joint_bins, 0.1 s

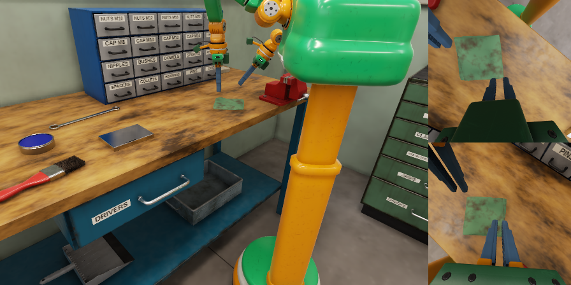R joints 74 -14 -99 74 -111 48 12, 314 218 973, 9 55 -83, 99 -16 0, 8. L joints -18 129 -31 129 105 -28 -72, 226 317 970, -1 -7 -100, -100 8 0, 14. Torso joints 900. Camera -830 361 1293, 88 -3 -48, -1 -100 4

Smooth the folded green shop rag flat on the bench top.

128 128 128 129 128 129 129 154 130 127 128 127 130 126 125 173 128
